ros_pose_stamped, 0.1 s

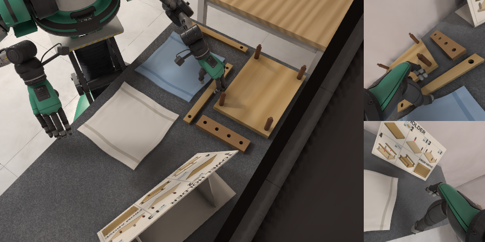R 456 -198 213, 0 0 -100, 100 0 0, 96, tips 15 -12 123, 21 106 124, 4 106 125, -13 107 122, -28 104 102. L 456 334 47, -1 0 -100, -88 -47 1, 51, tips 15 -11 125, 24 -76 126, 6 -76 126, -10 -40 66, -21 -39 60. Base. Camera 1093 -113 1077, -46 23 -86, 46 89 0
right_pose: {position: {x: 0.4556, y: -0.1983, z: 0.2128}, orientation: {x: -0.707, y: -0.707, z: 0.000, w: 0.000}}
right_gripper: {position: 0.0960}
right_thumb: {thumb_x: 0.0150, thumb_y: -0.0120, thumb_z: 0.1231}
right_index: {index_x: 0.0211, index_y: 0.1056, index_z: 0.1242}
right_middle: {middle_x: 0.0040, middle_y: 0.1062, middle_z: 0.1253}
right_ring: {ring_x: -0.0125, ring_y: 0.1067, ring_z: 0.1216}
right_little: {little_x: -0.0282, little_y: 0.1043, little_z: 0.1022}
left_pose: {position: {x: 0.4564, y: 0.3336, z: 0.0472}, orientation: {x: 0.858, y: -0.513, z: -0.002, w: 0.003}}
left_gripper: {position: 0.0508}
left_thumb: {thumb_x: 0.0150, thumb_y: -0.0106, thumb_z: 0.1247}
left_index: {index_x: 0.0238, index_y: -0.0763, index_z: 0.1255}
left_middle: {middle_x: 0.0064, middle_y: -0.0764, middle_z: 0.1256}
left_ring: {ring_x: -0.0098, ring_y: -0.0401, ring_z: 0.0659}
left_little: {little_x: -0.0212, little_y: -0.0390, little_z: 0.0596}
base: {forward: 0.0000, left: 0.0000, turn_left: 0.000}

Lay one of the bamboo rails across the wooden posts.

right_pose: {position: {x: 0.4558, y: -0.1985, z: 0.2126}, orientation: {x: -0.707, y: -0.707, z: 0.000, w: 0.000}}
left_pose: {position: {x: 0.4577, y: 0.3340, z: 0.0367}, orientation: {x: 0.858, y: -0.513, z: -0.001, w: 0.002}}
left_gripper: {position: 0.0490}
left_thumb: {thumb_x: 0.0150, thumb_y: -0.0124, thumb_z: 0.1241}
left_index: {index_x: 0.0238, index_y: -0.0732, index_z: 0.1250}
left_middle: {middle_x: 0.0064, middle_y: -0.0733, middle_z: 0.1251}
left_ring: {ring_x: -0.0098, ring_y: -0.0401, ring_z: 0.0658}
left_little: {little_x: -0.0208, little_y: -0.0392, little_z: 0.0595}
base: {forward: -0.0001, left: -0.0001, turn_left: 0.000}
